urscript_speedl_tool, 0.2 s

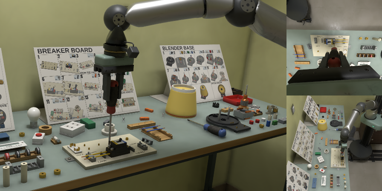R -66 299 1048, 0 100 0, -74 0 -67, 32. Camera 500, 2 27 96, 100 -9 0

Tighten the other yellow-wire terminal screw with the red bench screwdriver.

speedl(in_tool([0.000, 0.000, 0.009, 0.00, 0.00, 0.00]), a=5)
rq_move(254)
